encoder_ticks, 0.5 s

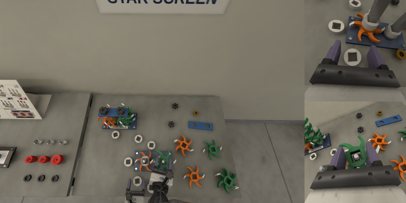R joints -8 21 -78 120 -67 -94 -96, 210 -55 226, 87 -20 -45, -22 -97 0, 51. L joints -16 26 -82 91 -80 -76 -67, 102 88 62, 89 -3 -45, -4 -100 0, 67. Torso joints 592. Base. Head 0 66. Camera 219 0 918, 41 0 -91, 0 -100 0
1955,2289,1160,3412,1284,973,955,51,1870,2346,1113,3083,1136,1186,1280,67,592,0,0,2048,2049,2799

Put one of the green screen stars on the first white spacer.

1956,2277,1171,3253,1290,1041,1086,43,1876,2312,1121,2996,1130,1191,1339,67,592,0,0,2048,2050,2799
